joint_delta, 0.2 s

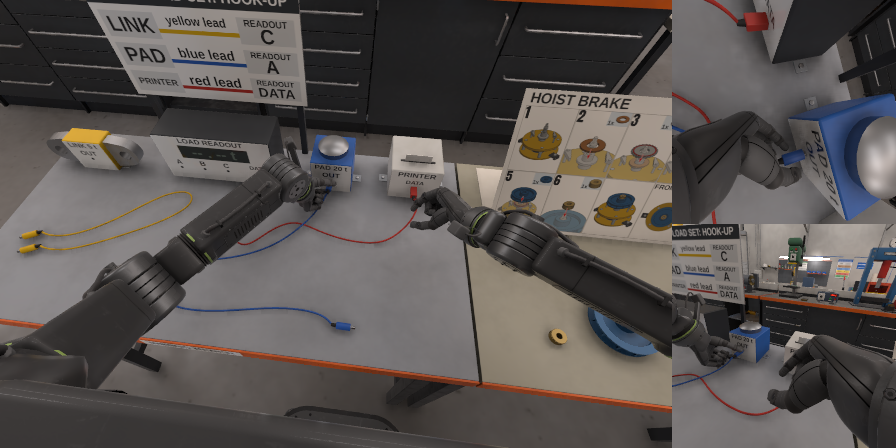R joints 36 54 -62 117 24 -33 84, 500 -99 987, 13 62 -77, 99 1 17, 12, tips 13 22 104, 13 56 105, 5 36 62, -9 34 55, -18 32 50. L joints 36 21 -46 77 32 -60 150, 629 89 892, 57 -69 -44, -6 -57 82, 15, tips 13 -20 105, 13 -59 106, 6 -36 63, -8 -34 55, -18 -33 50. Torso joints 828. Base. Head 7 56. Camera 125 8 1487, 56 7 -83, 12 -99 0

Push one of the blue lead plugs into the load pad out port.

R500500500500500500500501t500500500i500500500m500500500r500500500l500500500 L502496499494498503499501t500500500i500500500m500500500r500500500l500500499
